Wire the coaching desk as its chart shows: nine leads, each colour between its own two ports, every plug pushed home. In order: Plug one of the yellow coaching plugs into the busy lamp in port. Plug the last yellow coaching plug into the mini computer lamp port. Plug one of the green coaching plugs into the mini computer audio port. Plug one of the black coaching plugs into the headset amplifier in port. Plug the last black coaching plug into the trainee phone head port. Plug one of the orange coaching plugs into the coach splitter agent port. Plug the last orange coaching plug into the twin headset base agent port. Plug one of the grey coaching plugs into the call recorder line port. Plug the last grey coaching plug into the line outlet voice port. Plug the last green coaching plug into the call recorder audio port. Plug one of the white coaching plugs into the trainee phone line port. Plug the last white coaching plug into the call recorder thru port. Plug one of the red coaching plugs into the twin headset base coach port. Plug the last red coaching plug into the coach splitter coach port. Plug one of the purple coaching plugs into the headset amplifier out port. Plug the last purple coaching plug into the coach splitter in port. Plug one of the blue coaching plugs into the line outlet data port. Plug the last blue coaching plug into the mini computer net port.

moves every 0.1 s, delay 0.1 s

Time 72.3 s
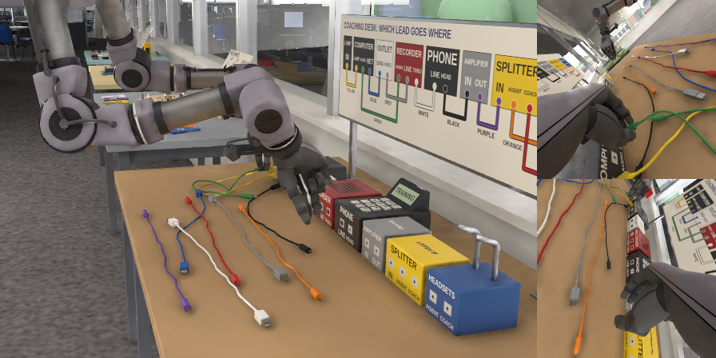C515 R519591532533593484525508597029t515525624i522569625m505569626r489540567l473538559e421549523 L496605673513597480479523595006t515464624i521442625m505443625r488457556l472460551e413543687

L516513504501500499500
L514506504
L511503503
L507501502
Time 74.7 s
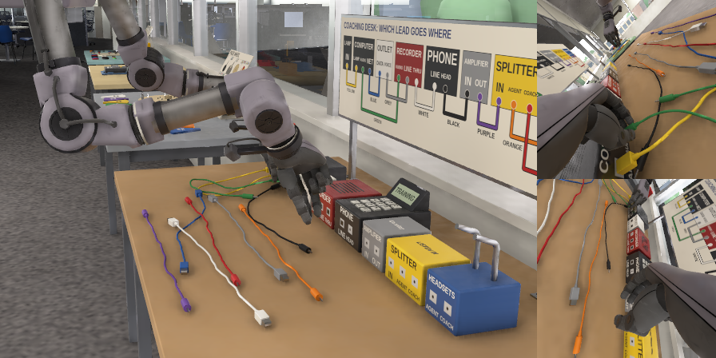C515 R519591532533593484525508597029t515525624i522569625m505569626r489540567l473538559e421549523 L505612676517597482472522593006t514464624i521442624m505442625r488457556l472460551e421543684

L500500500t503479492i499511496m500511495
hold
L500502500501500496500
L501503501502499493500
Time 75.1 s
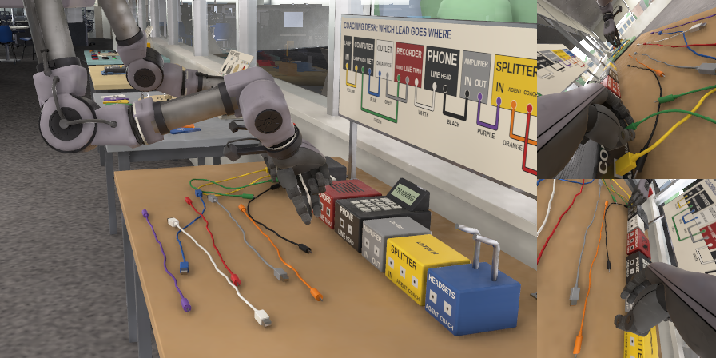C515 R519591532533593484525508597029t515525624i522569625m505569626r489540567l473538559e421549523 L504612676517597482472522593006t514464624i521442625m505442625r488457556l472460551e421543684

L501502501501499495500
L502500502
L503499502
L501499501
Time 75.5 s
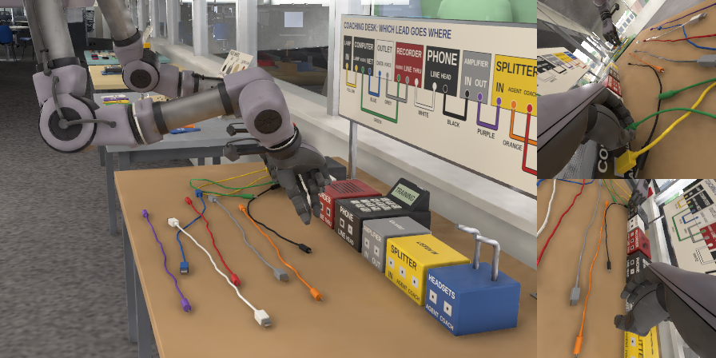C515 R519591532533593484525508597029t515525624i522569625m505569626r489540567l473538559e421549523 L505612676524596484472523593006t514464624i521442625m505443625r488457556l472460551e419543685

L500498499
L501499499
L501500498
L501500498
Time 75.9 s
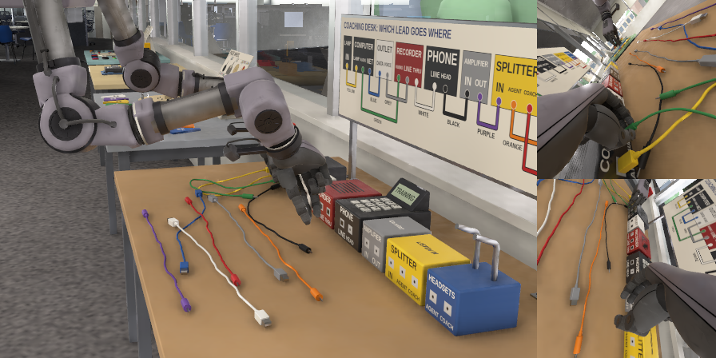C515 R519591532533593484525508597029t515525624i522569625m505569626r489540567l473538559e421549523 L505612676524596484472523593006t515464624i521442625m505443625r488457556l472460551e419543685

L501501499
L501502500
hold
L500501501
